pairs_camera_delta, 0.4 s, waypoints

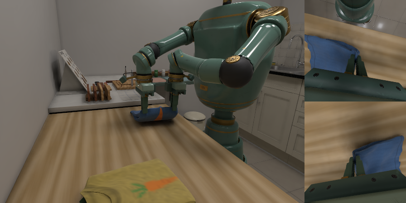R -33 36 817, 0 96 29, -32 -27 91, 7. L 95 27 858, -5 96 28, 32 28 -91, 7. Base. Camera 347, 2 -96 -29

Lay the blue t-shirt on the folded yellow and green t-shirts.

R: position x=-15 y=-158 z=-26 rotation rx=-1.0 ry=+4.6 rz=+1.1 grip=+1 | L: position x=-12 y=-154 z=-36 rotation rx=-1.2 ry=+4.4 rz=+0.9 grip=+1 | base forward=+0 left=+0 turn_left=+0.0
